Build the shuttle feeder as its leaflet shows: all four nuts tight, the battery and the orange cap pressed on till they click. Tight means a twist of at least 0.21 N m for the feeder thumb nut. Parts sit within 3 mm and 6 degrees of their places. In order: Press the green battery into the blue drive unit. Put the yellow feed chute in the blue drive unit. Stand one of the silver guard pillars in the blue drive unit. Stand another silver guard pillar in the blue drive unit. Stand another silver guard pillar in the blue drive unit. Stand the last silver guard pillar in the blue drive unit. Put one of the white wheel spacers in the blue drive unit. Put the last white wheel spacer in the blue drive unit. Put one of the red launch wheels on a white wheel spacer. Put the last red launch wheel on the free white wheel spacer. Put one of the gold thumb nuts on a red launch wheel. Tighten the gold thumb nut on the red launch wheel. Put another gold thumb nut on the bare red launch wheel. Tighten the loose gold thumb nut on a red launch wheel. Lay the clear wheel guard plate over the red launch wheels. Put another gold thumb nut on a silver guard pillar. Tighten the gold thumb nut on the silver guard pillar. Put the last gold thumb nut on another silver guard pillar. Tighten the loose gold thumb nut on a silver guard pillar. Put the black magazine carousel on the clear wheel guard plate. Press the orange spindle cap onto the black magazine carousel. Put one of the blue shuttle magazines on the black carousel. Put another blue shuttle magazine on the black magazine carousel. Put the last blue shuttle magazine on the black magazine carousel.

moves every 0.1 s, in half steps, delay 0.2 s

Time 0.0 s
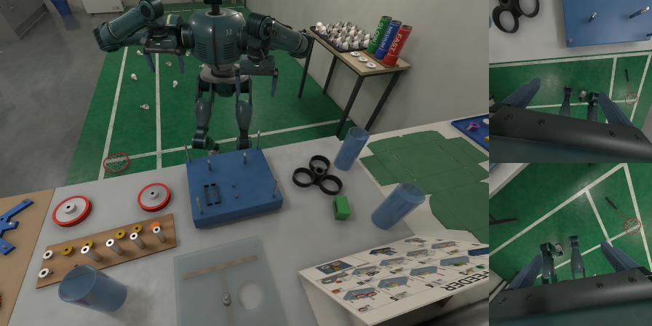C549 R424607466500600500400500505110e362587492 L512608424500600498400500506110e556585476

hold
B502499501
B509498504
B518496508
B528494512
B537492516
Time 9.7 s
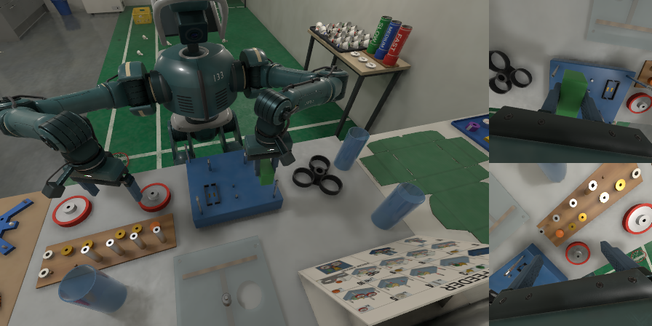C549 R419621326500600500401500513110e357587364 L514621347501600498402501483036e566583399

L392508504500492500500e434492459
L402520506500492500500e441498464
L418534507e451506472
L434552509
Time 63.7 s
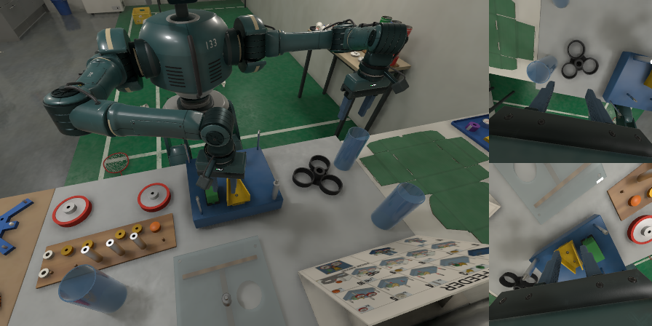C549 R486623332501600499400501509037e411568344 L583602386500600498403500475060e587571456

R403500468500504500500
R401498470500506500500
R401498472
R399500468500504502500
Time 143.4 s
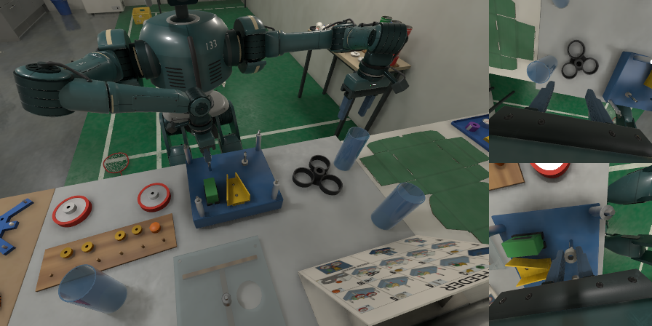C549 R470637375500600499462500593021e406557346 L583602386500600498403500475060e587571456

hold
R502504500
R502506498
hold
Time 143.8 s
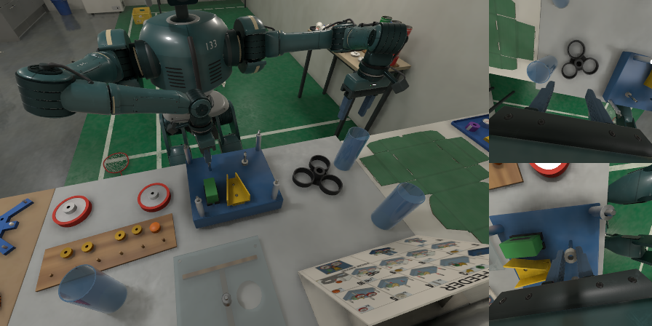C549 R470638375500600499462500593021e406558346 L583602386500600498403500475060e587571456

R500502500
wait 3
R500502500
R500504500
R498506500
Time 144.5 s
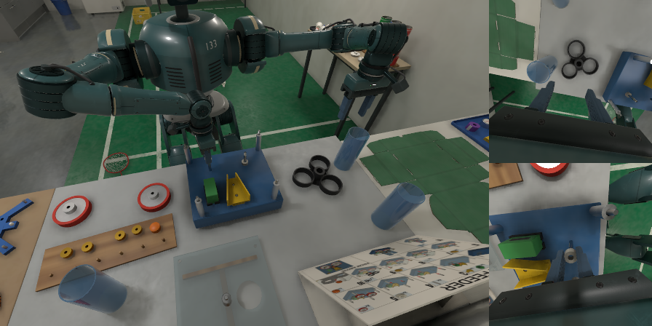C549 R470639375500600499462500593021e406558345 L583602386500600498403500475060e587571456

hold
R500504502
R502504502
R502506500
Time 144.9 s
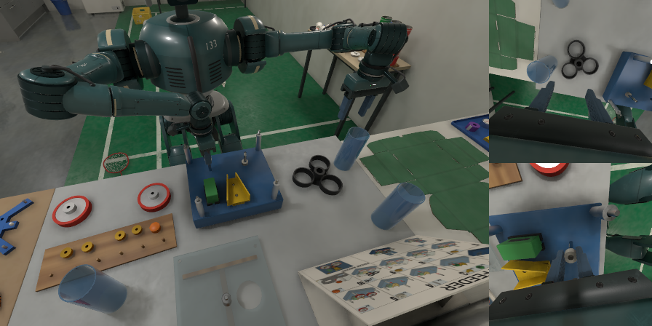C549 R470640375500600499462500593021e406559345 L583602386500600498403500475060e587571456

hold
hold
hold
R498502500
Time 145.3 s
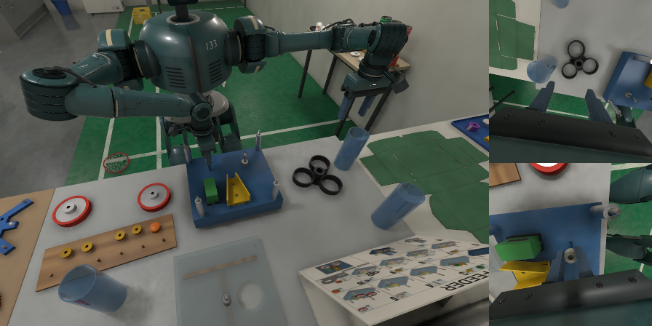C549 R470641375500600500462500593021e407559345 L583602386500600498403500475060e587571456

R498504498
R500506500
R502506500
R500506500
R500506500
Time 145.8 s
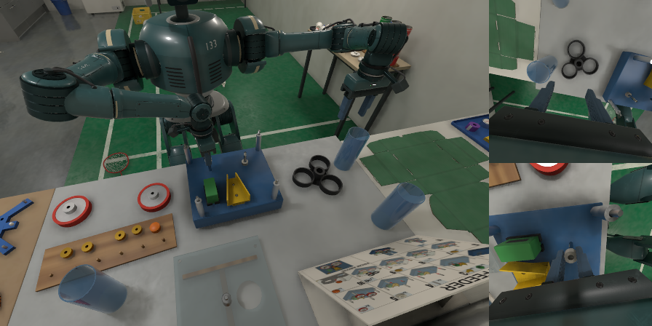C549 R470641375500600499462500593021e407560345 L583602386500600498403500475060e587571456

R500506500
R500506500
R500504500
R500504500
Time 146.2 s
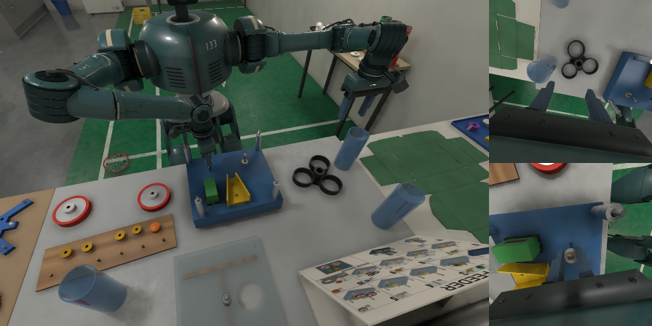C549 R470642375500600499462500593021e407561345 L583602386500600498403500475060e587571456

R500504500
hold
R500502502
hold
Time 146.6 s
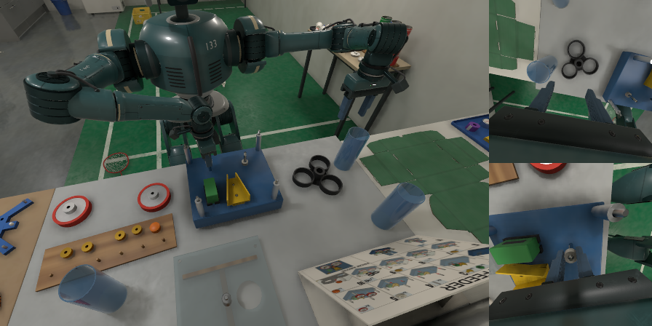C549 R470644375500600499462500593021e407561345 L583602386500600498403500475060e587571456

hold
hold
R500504500
R500510498e504498500
R500518498
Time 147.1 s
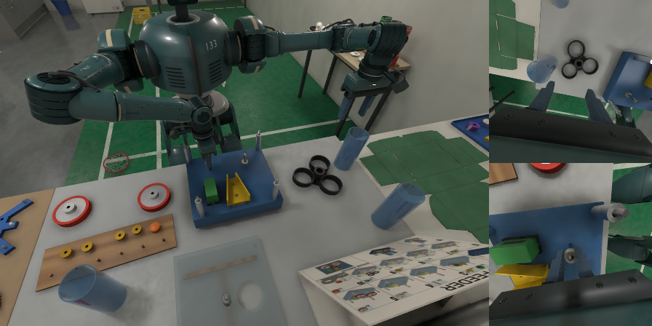C549 R470644375500600499462500593021e408561345 L583602386500600498403500475060e587571456

R500524500
R500528500
R500526500
R500526500
